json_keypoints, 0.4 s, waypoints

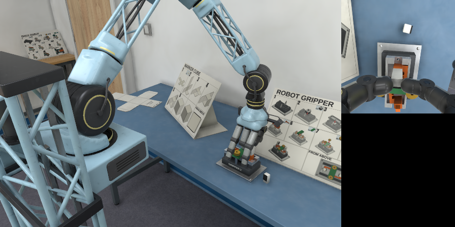R 564 -272 121, 4 1 -100, -99 12 -3, 10, tips 0 -20 158, 30 95 176, 0 14 160, -30 108 170. Base. Camera -289 -628 717, 67 60 -44, 64 -77 -6
{"arm": {"points": [560.1, -274.0, 240.5, 579.5, -274.0, 121.1, 549.4, -270.3, 120.1], "thumb": [0.0, -19.6, 158.0], "index": [30.3, 94.7, 175.9], "middle": [0.0, 14.0, 159.7], "ring": [-30.3, 107.9, 170.4]}, "base": [0.0, 0.0, 0.000]}

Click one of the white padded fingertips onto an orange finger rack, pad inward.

{"arm": {"points": [561.1, -274.9, 236.5, 582.3, -275.6, 117.2, 549.2, -271.8, 116.0], "thumb": [0.0, -20.6, 158.0], "index": [30.3, 94.8, 175.9], "middle": [0.0, 16.0, 159.4], "ring": [-30.3, 108.6, 169.9]}, "base": [-0.3, 0.0, 0.000]}
